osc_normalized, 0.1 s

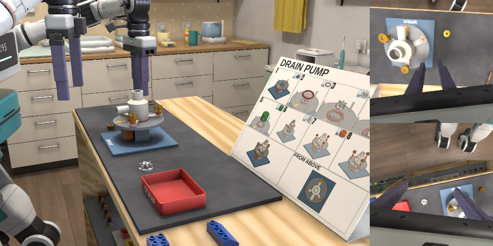R 384 -215 218, 0 0 -100, 0 100 0, 128. L 526 48 145, -1 0 -100, -52 85 0, 33. Camera 613 -1081 416, 4 95 -32, 100 -4 0

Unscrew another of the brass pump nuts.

[0.000, 0.000, 0.000, 0.000, 0.000, 0.000, -1.00, 0.041, -0.019, 0.005, 0.000, 0.005, -0.111, 0.48]
